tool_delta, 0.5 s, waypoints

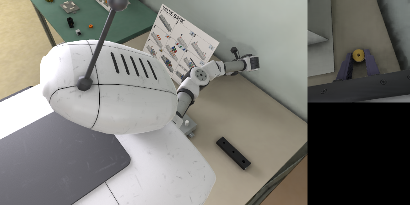R 374 920 918, -42 72 56, 79 0 61, 26. Base. Camera 937, 0 80 60, 100 0 0

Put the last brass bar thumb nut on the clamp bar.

R508500488500499500474 B500500500
